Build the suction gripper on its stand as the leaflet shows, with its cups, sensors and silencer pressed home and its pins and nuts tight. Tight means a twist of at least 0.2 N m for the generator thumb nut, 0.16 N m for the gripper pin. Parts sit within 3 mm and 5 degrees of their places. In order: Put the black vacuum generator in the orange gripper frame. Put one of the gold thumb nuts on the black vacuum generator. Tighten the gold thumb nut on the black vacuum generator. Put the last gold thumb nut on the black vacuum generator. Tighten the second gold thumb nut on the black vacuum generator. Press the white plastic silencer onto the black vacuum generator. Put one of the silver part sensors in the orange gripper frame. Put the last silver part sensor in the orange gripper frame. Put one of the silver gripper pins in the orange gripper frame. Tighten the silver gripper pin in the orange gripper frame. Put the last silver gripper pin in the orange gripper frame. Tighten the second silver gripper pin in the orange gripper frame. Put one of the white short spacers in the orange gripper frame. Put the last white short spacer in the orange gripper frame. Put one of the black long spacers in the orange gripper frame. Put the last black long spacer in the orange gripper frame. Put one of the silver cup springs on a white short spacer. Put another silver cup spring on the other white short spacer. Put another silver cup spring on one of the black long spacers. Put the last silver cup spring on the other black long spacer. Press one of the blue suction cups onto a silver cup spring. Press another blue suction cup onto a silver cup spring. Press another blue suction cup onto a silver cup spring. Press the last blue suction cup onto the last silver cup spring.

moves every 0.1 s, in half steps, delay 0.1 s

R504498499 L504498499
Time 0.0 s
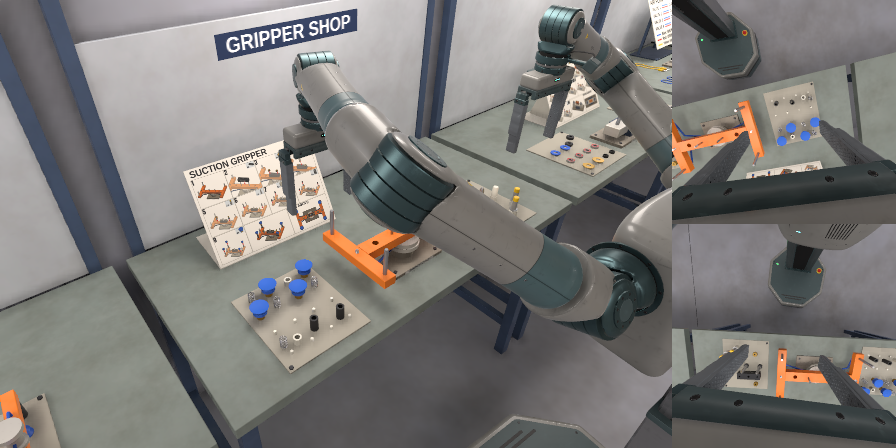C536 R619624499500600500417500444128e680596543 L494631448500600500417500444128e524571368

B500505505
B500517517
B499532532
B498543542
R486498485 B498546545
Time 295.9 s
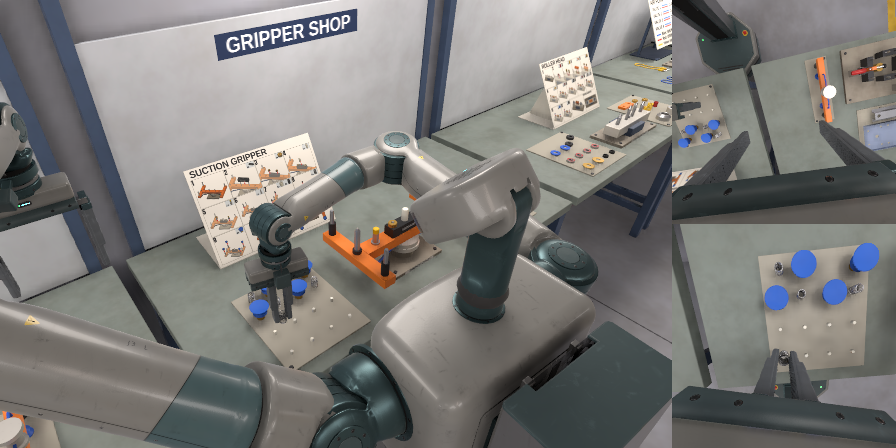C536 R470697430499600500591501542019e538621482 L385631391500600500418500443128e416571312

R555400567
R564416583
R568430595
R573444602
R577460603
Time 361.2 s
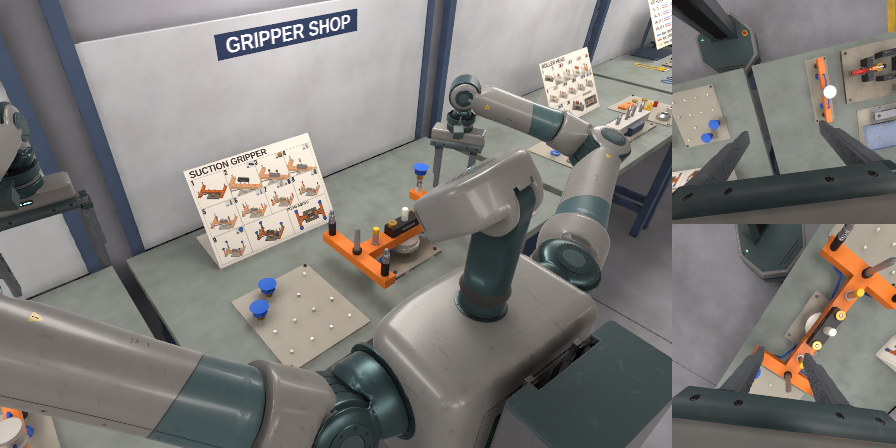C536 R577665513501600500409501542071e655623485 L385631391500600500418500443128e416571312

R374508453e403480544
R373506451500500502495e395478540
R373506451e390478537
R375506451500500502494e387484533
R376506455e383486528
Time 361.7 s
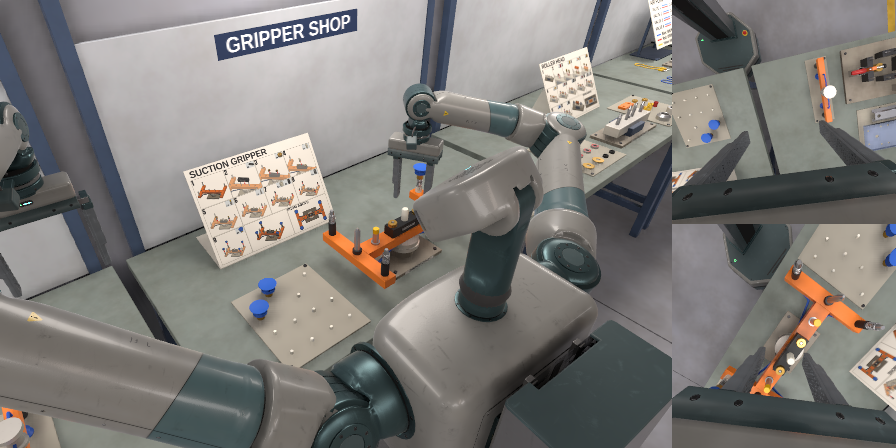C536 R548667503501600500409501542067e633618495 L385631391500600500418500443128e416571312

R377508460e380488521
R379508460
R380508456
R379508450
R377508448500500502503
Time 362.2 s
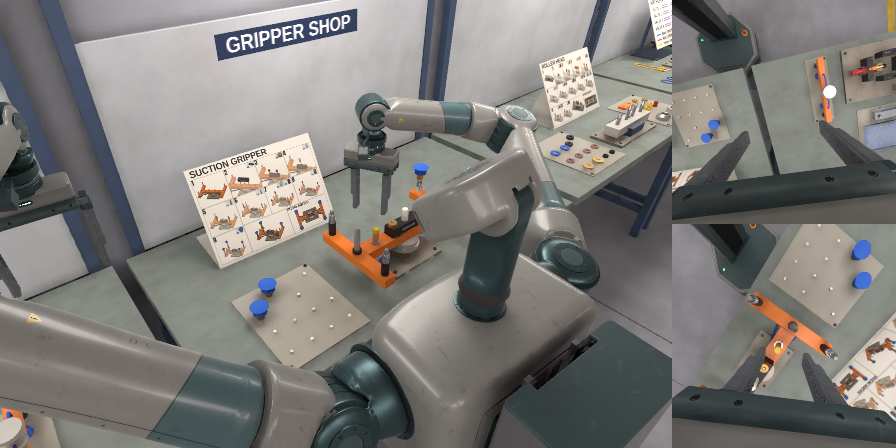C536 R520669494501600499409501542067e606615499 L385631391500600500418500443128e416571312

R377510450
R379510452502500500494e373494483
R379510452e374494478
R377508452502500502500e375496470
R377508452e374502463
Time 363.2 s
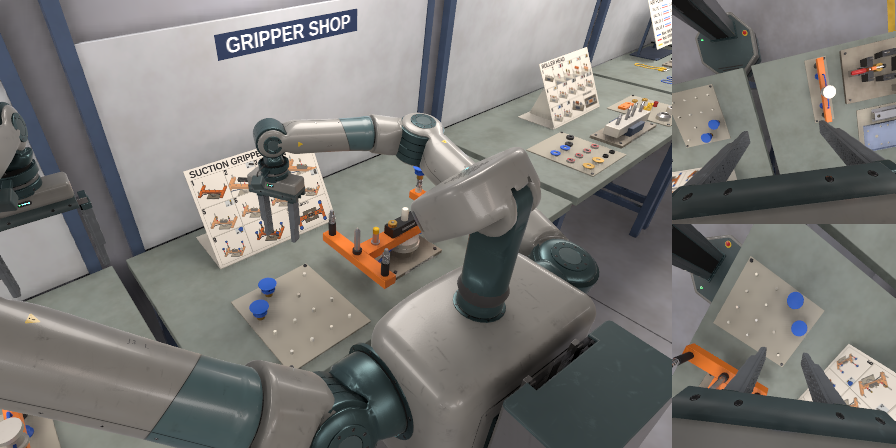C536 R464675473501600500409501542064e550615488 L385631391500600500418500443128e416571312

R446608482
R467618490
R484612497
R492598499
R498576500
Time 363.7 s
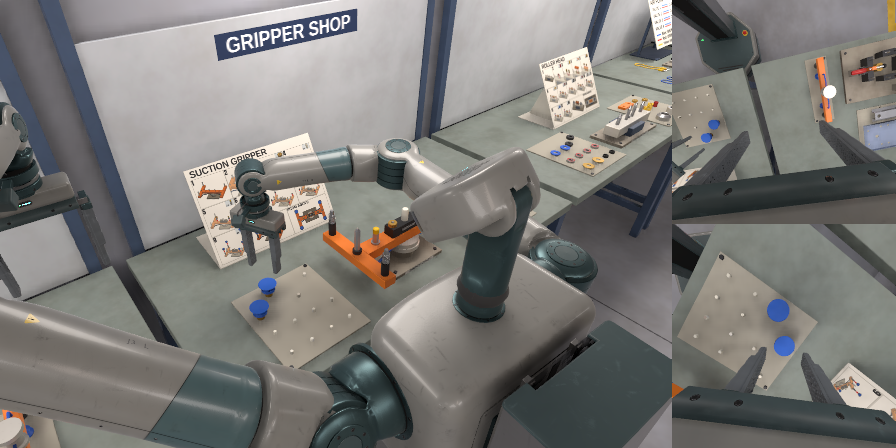C536 R454699470501600500409501542064e538628483 L385631391500600500418500443128e416571312

R500554500
R502530500
hold
hold
hold
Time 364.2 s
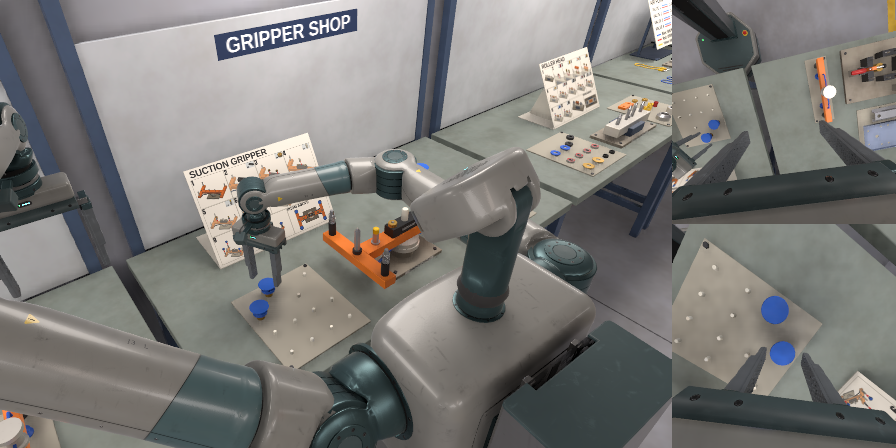C536 R453708470500600500409500542064e537635483 L385631391500600500418500443128e416571311

hold
hold
R506496501
hold
hold
R504498501
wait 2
R504508499
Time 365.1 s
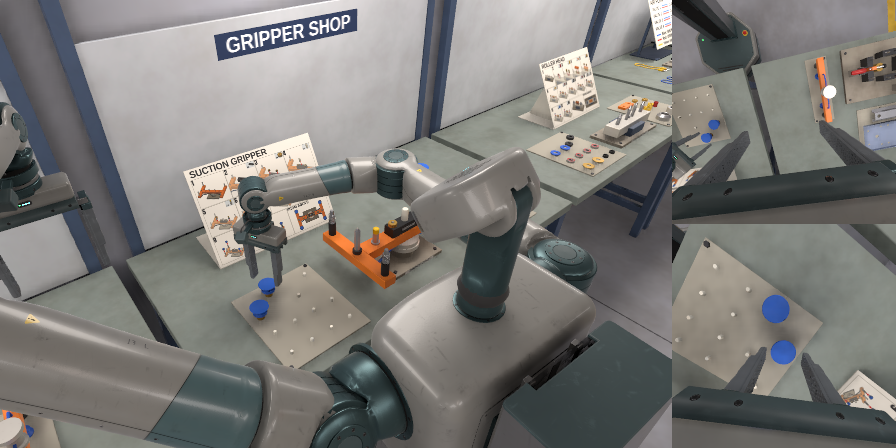C536 R454708470500600500409500542064e538635483 L385631391500600500418500443128e416571312

R505518497
R507530497
R505536497
R502534498
R500524500
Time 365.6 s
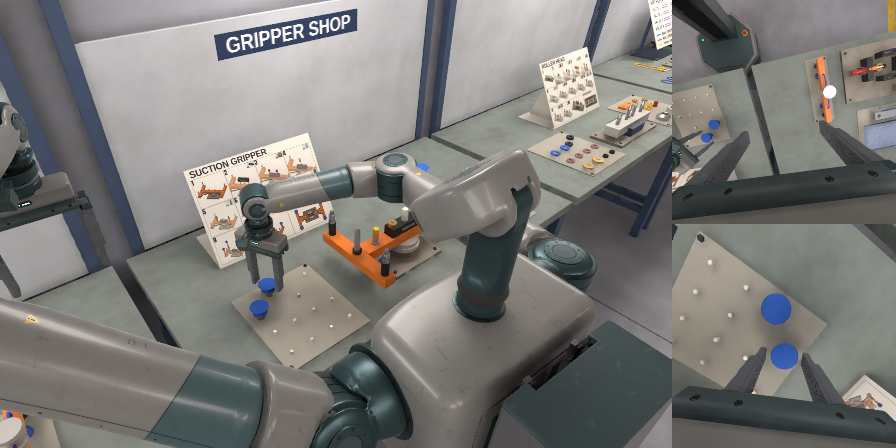C536 R454715470500600500409500542064e538638483 L385631391500600500418500443128e416571312

R500512500
hold
hold
R504498499500500500460
R504498499500500500460
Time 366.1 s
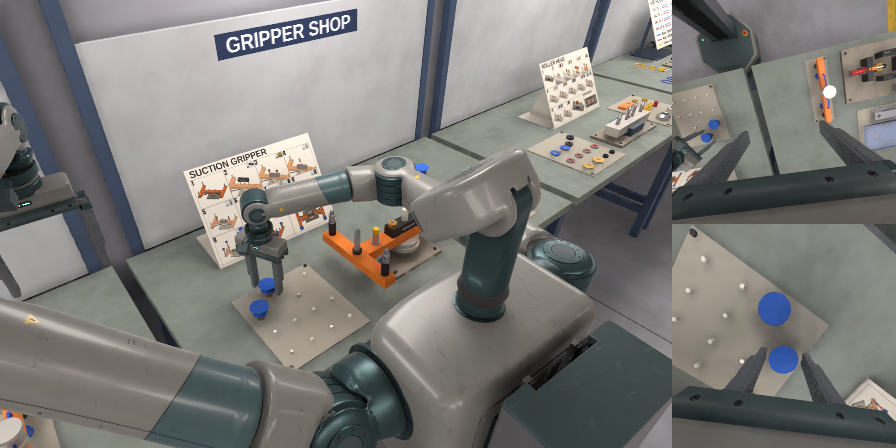C536 R454716470500600500409500542064e538639483 L385631391500600500418500443128e416571312

R504498499500500500460
R502498500500500500490
R502496500500500500490
R502484500500500500490
R504466501
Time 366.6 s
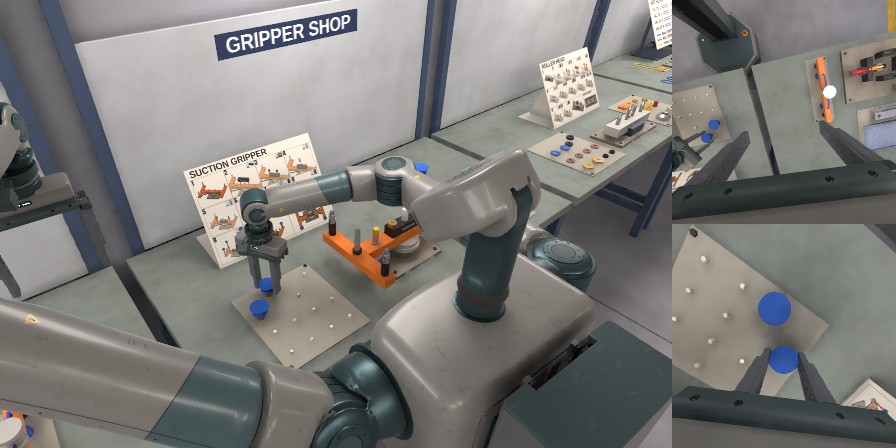C536 R454716470500600500409500542048e538639483 L385631391500600500418500443128e416571312

R506444501
R508424503
R520406512
R535396522
R550394537
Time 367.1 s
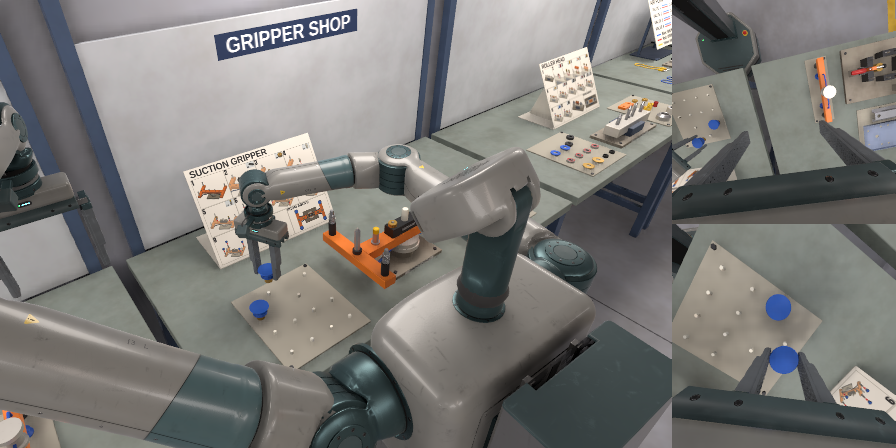C536 R455702472500600500409500542048e539632484 L385631391500600500418500443128e416571312

R559398547
R565406556
R566414561
R572422566
R577428569
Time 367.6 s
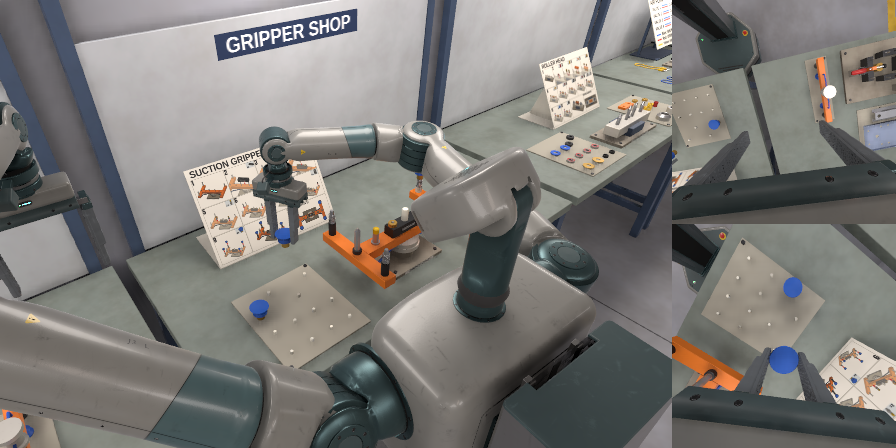C536 R468681483500600500409500542048e552620490 L385631391500600500418500443128e416571312

R583434570
R589438569e575468522
R591446569e576472518
R587454568
R579480561
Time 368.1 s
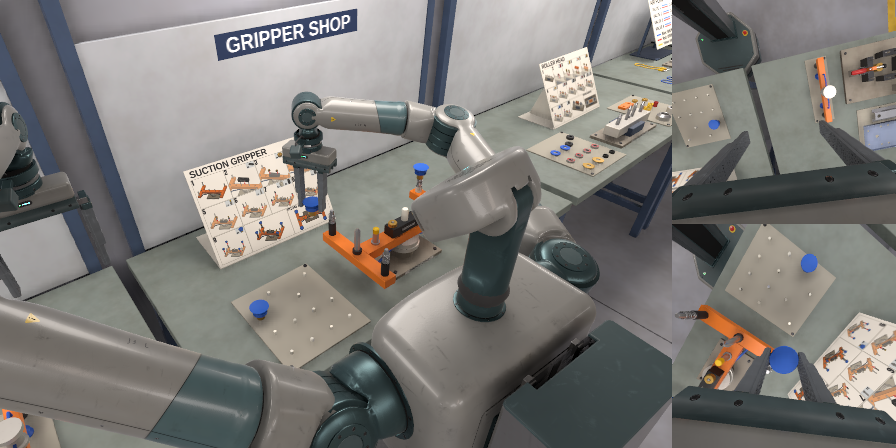C536 R487667499500600500409500542048e570613495 L385631391500600500418500443128e416571311

R564504552
R545526534
R525530517
R511520506
hold
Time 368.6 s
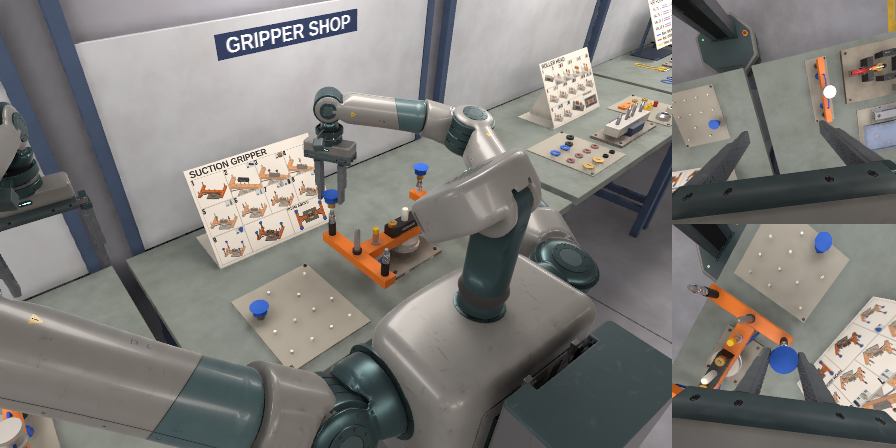C536 R498670508500600500409500542048e581615498 L385631391500600500418500443128e416571312

R502502498
hold
hold
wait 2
R502500498
R502502498
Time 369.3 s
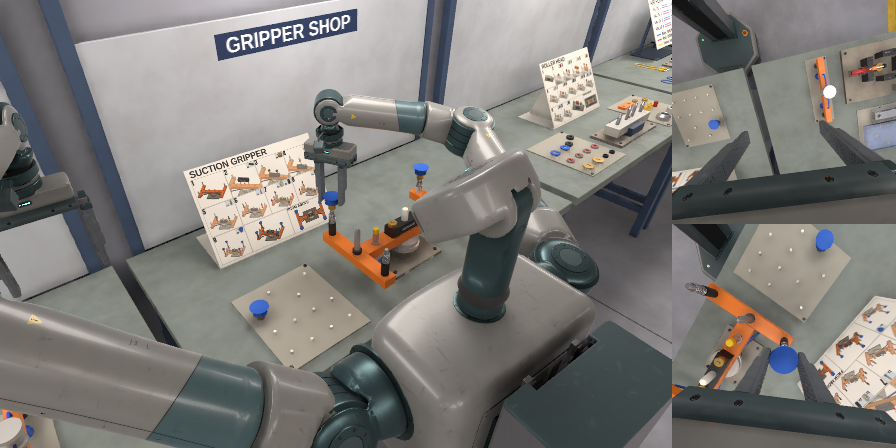C536 R498670508500600500409500542048e581615498 L385631391500600500418500443128e416571312

R502506498
R502510498
R504514499
R504514499
R504510499
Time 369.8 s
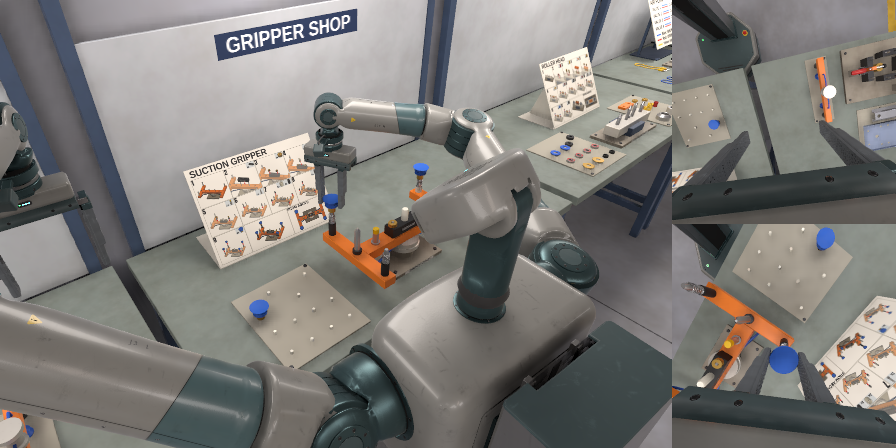C536 R498673507500600500409500542048e582617499 L385631391500600500418500443128e416571312

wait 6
R504500499
hold
hold
R504504499
R502510498
R503514496
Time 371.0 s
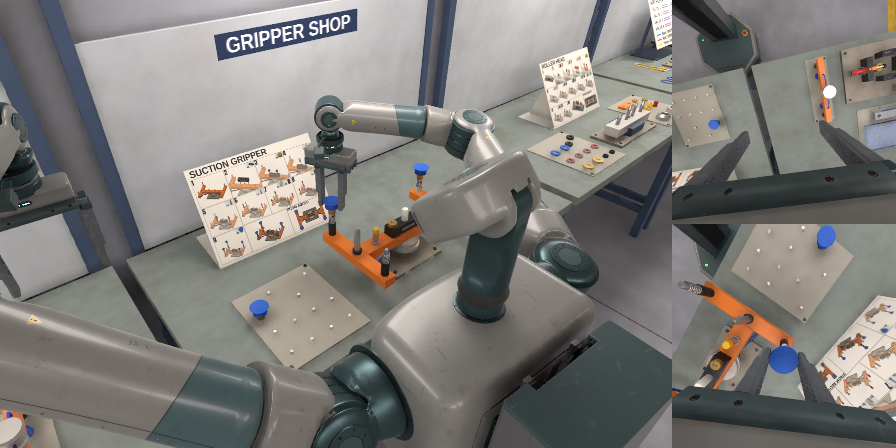C536 R498674507500600500409500542048e582617499 L385631391500600500418500443128e416571312

R505514497
R505512497
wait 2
R504504499
R504498499
R504496499
hold
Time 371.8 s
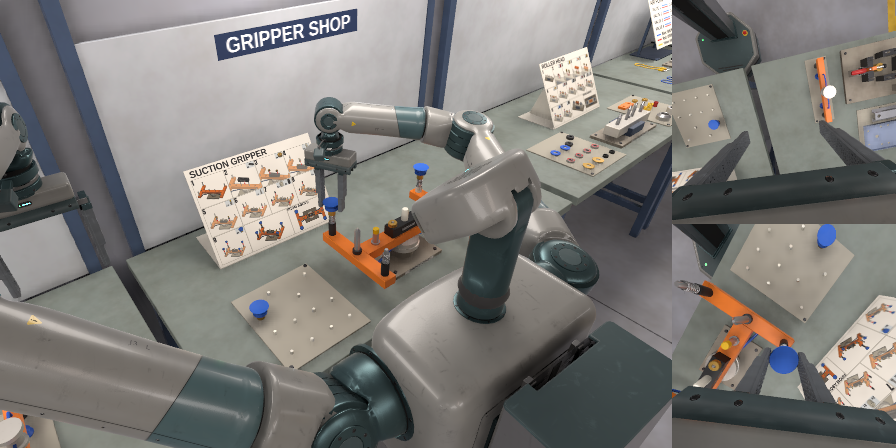C536 R497675508500600500409500542048e582618499 L385631391500600500418500443128e416571312

hold
R504496499500500500526
hold
hold
hold
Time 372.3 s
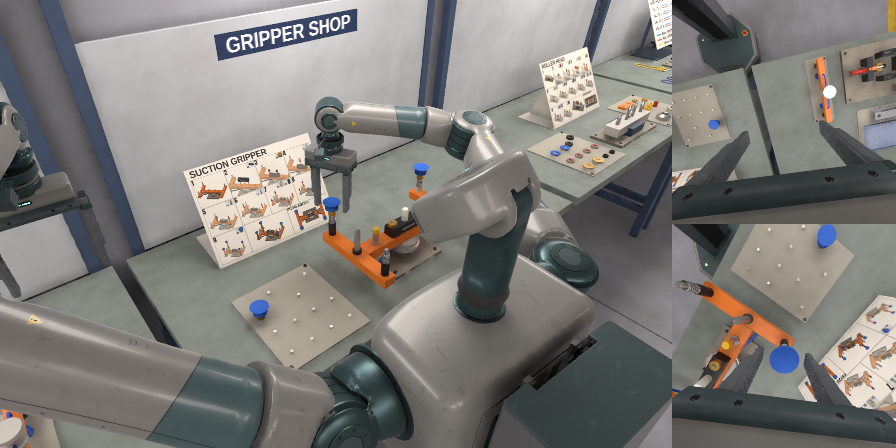C536 R498675507500600500409500542074e582618499 L385631391500600500418500443128e416571311

R502496500
R502478500
R501456496
R493436484500500500503
R481432468500500500497
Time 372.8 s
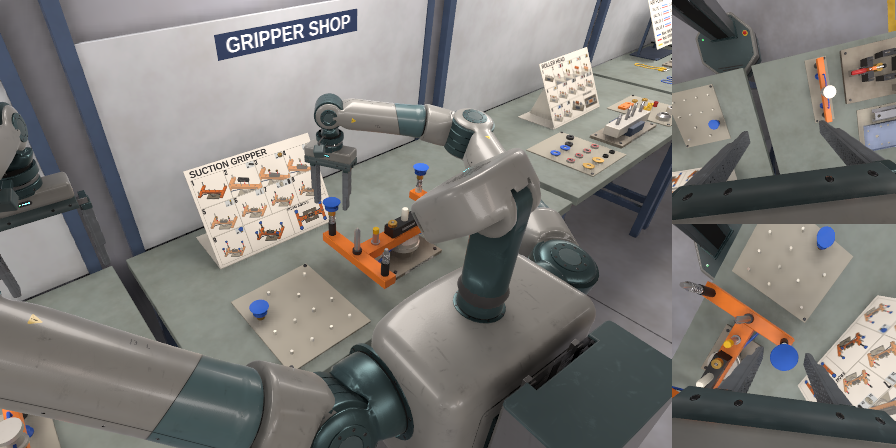C536 R498672508500600500409500542074e582616498 L385631391500600500418500443128e416571312

R461464444
R442504425500500500496
R432536415e431510486
R430550412e430516483
R434554415
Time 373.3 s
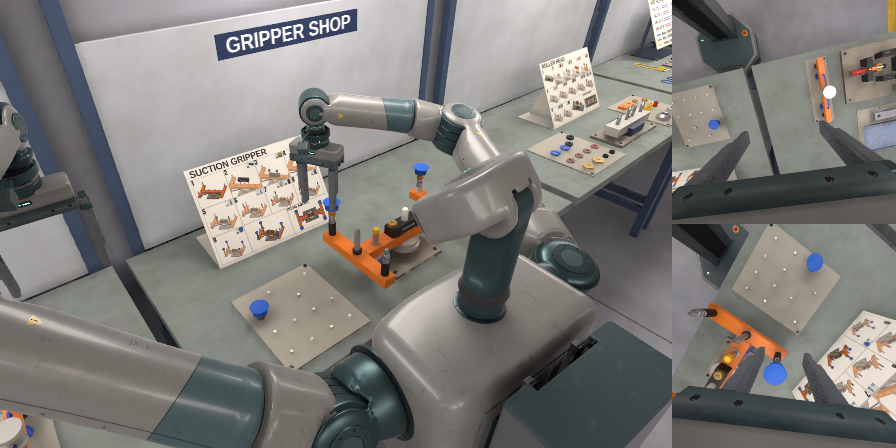C536 R488667495501600500409500542070e572613496 L385631391500600500418500443128e416571312

R438556414500500502497
R440554414500500502507
R440556414
R440556416
R439558418498500500497
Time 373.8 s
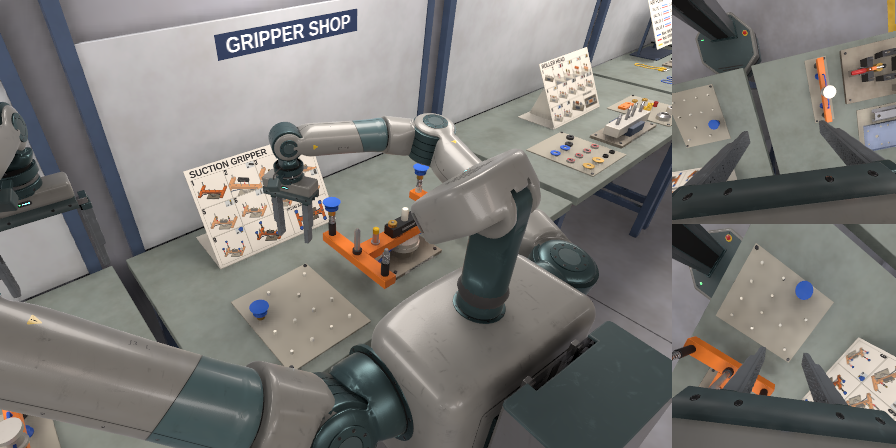C536 R473679476500600500409500542067e556617491 L385631391500600500418500443128e416571312

R439558418498500502507
R437560418500500502500
R441562420
R446566425
R460570440
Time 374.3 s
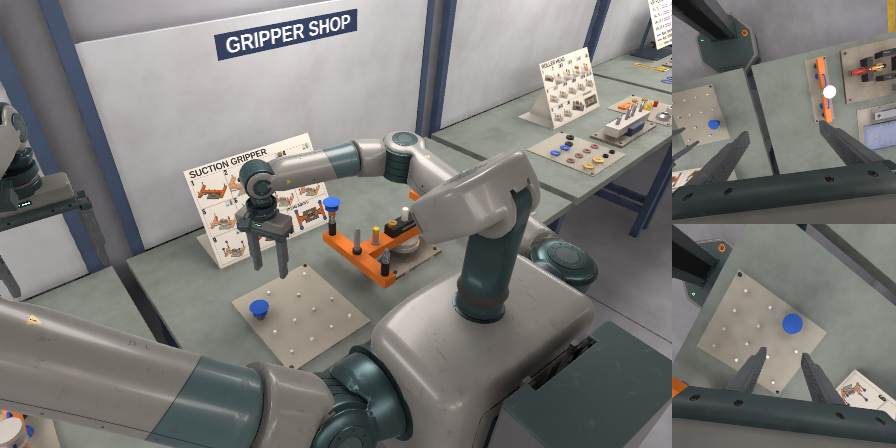C536 R457695457501600500409501542064e537627481 L385631391500600500418500443128e416571312

R473568457
R486556473
R496542487
R501522494
hold
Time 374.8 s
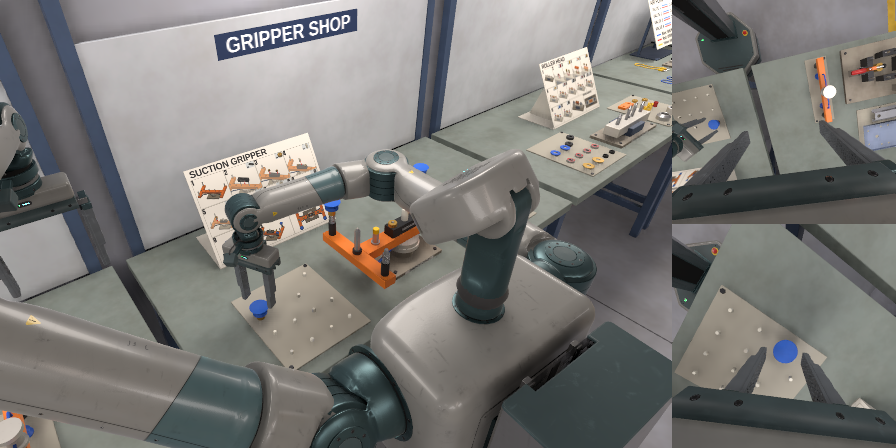C536 R452708449500600500409500542064e532634478 L385631391500600500418500443128e416571312

R502500498
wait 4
R502498500
hold
hold
hold
R500506500
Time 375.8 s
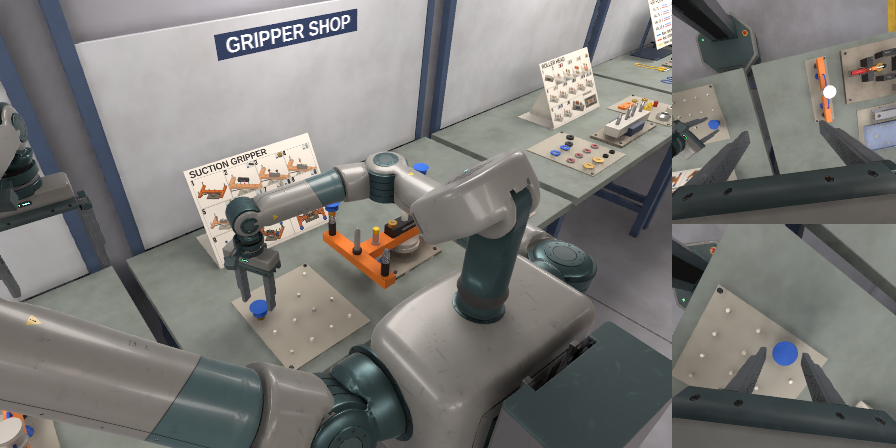C536 R452709449500600500409500542064e532634478 L385631391500600500418500443128e416571312

R498516502
R498528502
R500534502
R502532500
R502524500
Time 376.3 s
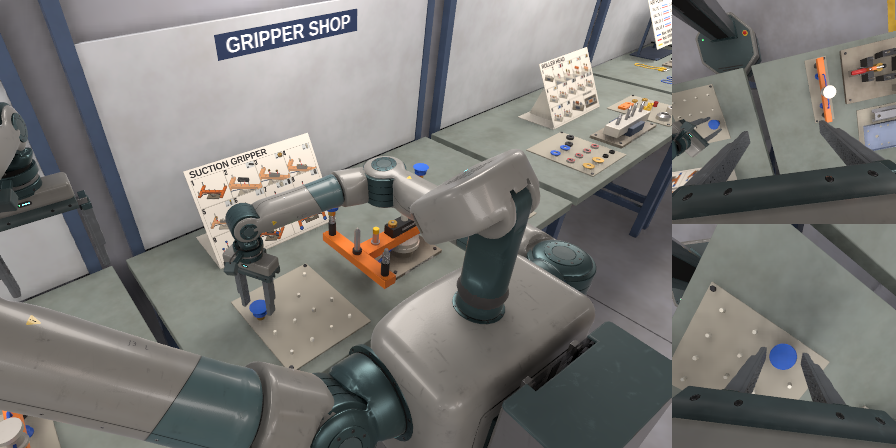C536 R451714449500600500409500542064e531637478 L385631391500600500418500443128e416571312

R502512500
hold
hold
R502498500500500500460
R502498500500500500460
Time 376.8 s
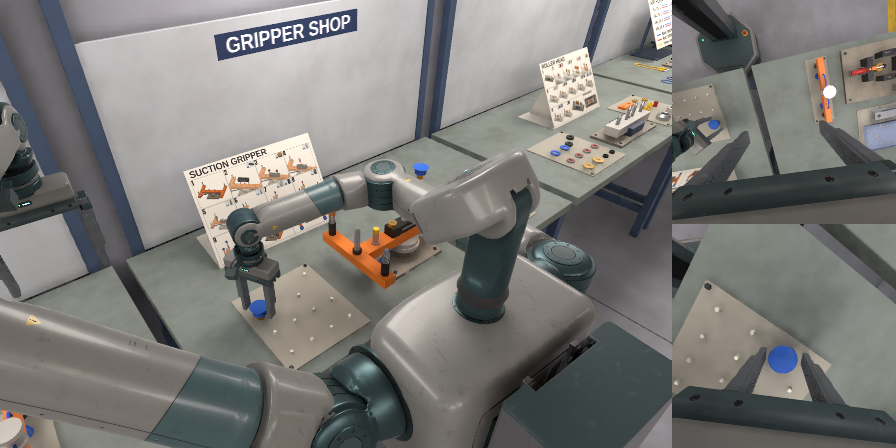C536 R451716450500600500409500542064e531639478 L385631391500600500418500443128e416571312

R502498498500500500460
R502498498500500500490
R502496498500500500490
R504484499500500500490
R506468499
R518446501
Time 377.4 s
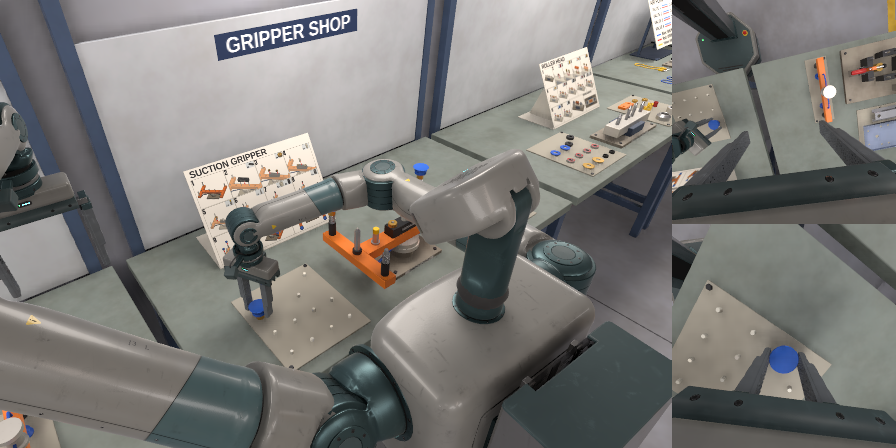C536 R451715449501600500409501542048e531639477 L385631391500600500418500443128e416571312

R536430504
R561418509
R585414515e569444545
R600418520e583446549
R608424521e587450546
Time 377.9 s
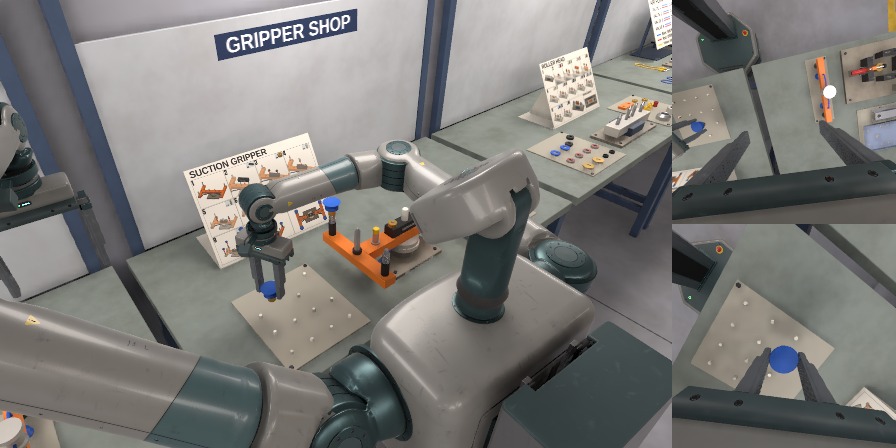C536 R464697452499600500409499542048e543626486 L385631391500600500418500443128e416571312

R610430520
R614434520
R614434520
R612432522
R612432524
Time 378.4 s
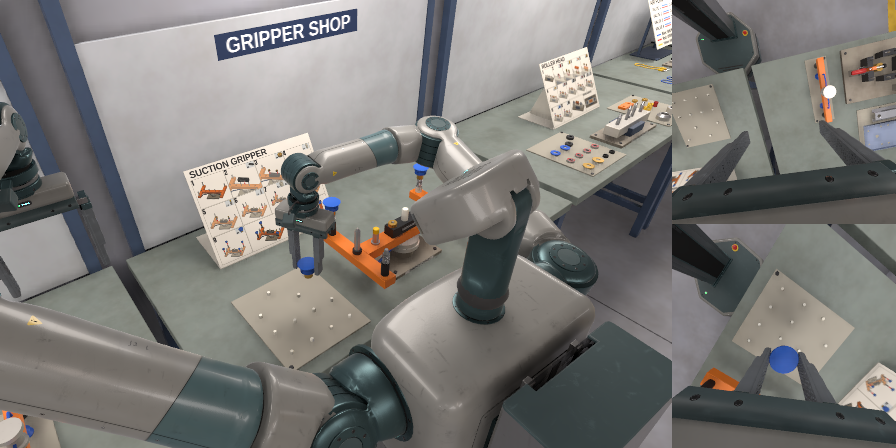C536 R486684456499600500409499542048e560619493 L385631391500600500418500443128e416571312

R613432526
R615434527
R616440523e611470514
R618448523
R618458521
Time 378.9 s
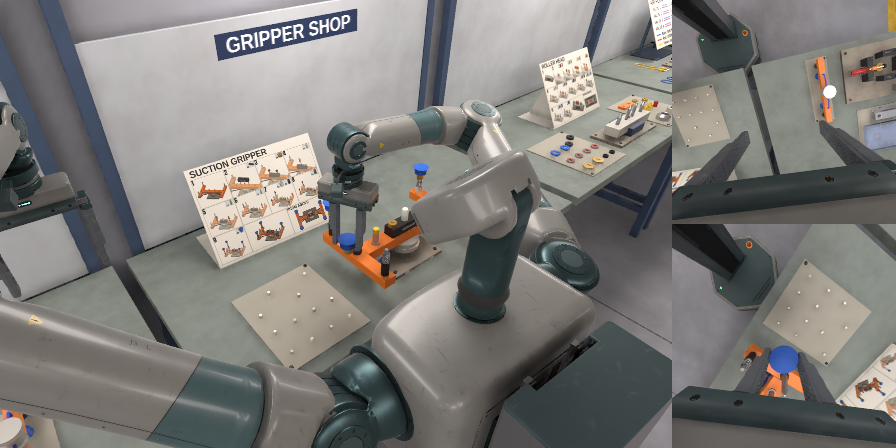C536 R510670462500600500409500542048e584612498 L385631391500600500418500443128e416571312

R608478519
R593500515
R565518510
R538526505
R518520501
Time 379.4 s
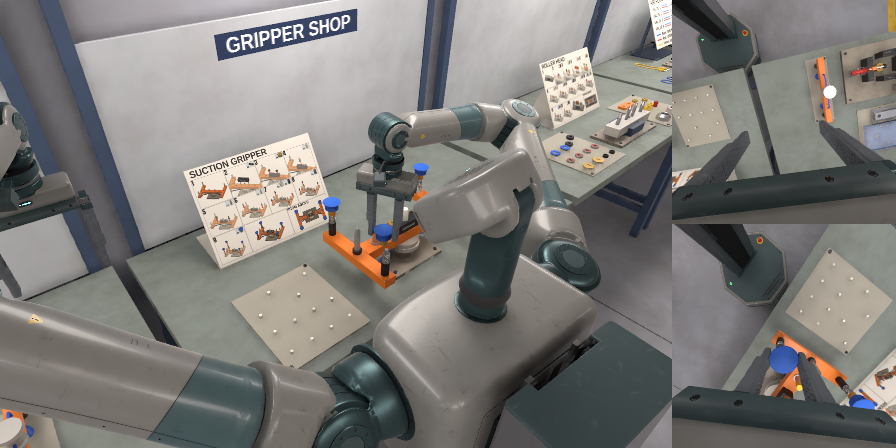C536 R530668465500600500409500542048e606612499 L385631391500600500418500443128e416571312

hold
hold
hold
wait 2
R502502498
R505504497
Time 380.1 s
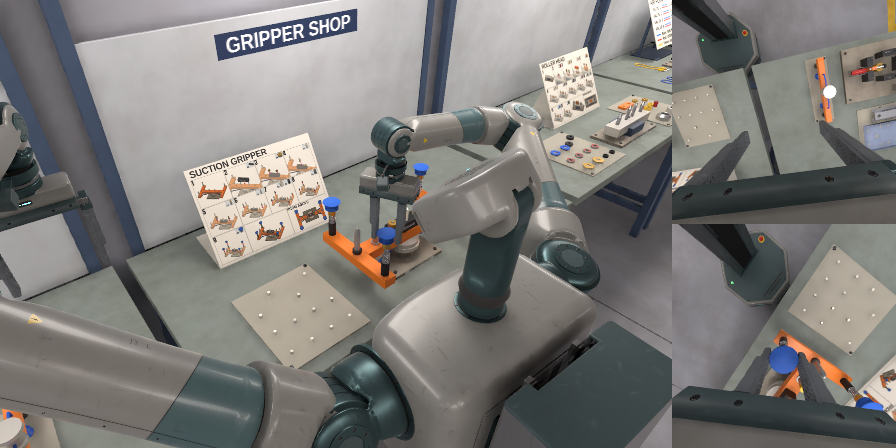C536 R532670465501600500409501542048e608614499 L385631391500600500418500443128e416571312

R505508495
R505510495
R503514494
R503516496
R503512496
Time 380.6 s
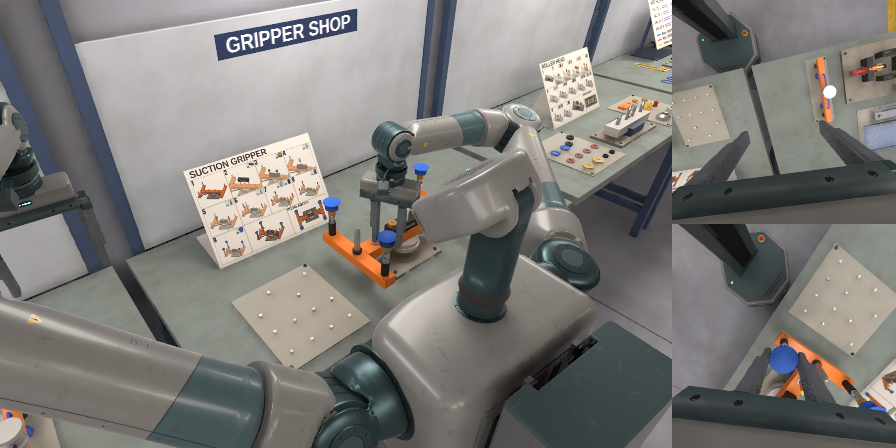C536 R532673465501600500409501542048e608615499 L385631391500600500418500443128e416571312

hold
hold
hold
R505504497e502500500
R505510497e502502500
R507514497
